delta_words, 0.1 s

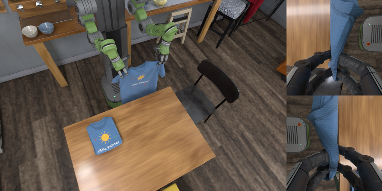R -78 920 697, 29 96 -3, 43 -16 -89, 0, tips 18 -3 146, 18 10 149, -18 7 148, -18 -8 148. L 178 918 820, -15 96 -25, -43 17 89, 0, tips 19 5 147, 18 -10 149, -18 -7 146, -18 4 147. Base. Camera 1205, 6 86 50, 100 -6 0

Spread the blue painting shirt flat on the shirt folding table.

R down 26t500527482i500456470m500459471r500541471 L down 25 open 1t499471481i500543471m500536475r500462472 B500500500
